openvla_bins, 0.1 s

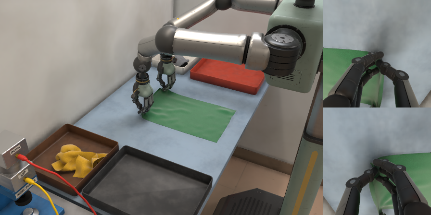R 21 -109 1732, -2 82 57, 88 28 -38, 0, tips 0 -7 145, 23 0 144, 0 12 147, -23 1 146. L -87 8 1562, -2 82 57, -88 -28 38, 0, tips 0 6 144, 23 6 144, 0 -11 148, -23 0 145. Base. Camera 933, 0 -83 -56

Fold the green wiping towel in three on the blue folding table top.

131 125 124 130 125 132 0 128 128 128 128 128 128 128 128 128 128 128 128 131 125 124 129 125 132 0 128 128 128 128 128 128 128 128 128 128 128 128 128 128 128
